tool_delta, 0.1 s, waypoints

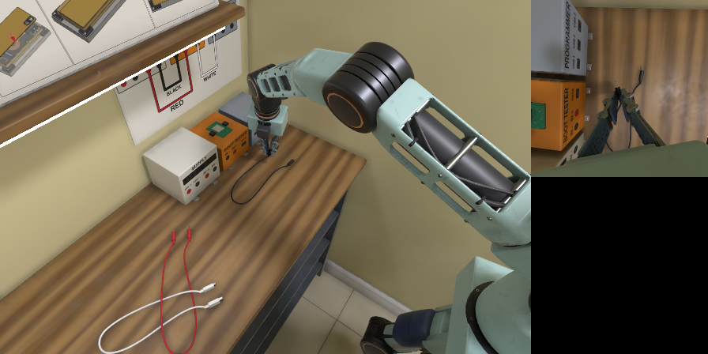R 29 687 734, 7 97 24, 96 0 -29, 10. Camera 761, 2 74 67, 100 -2 0

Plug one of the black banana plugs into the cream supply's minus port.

R442469475517499432490
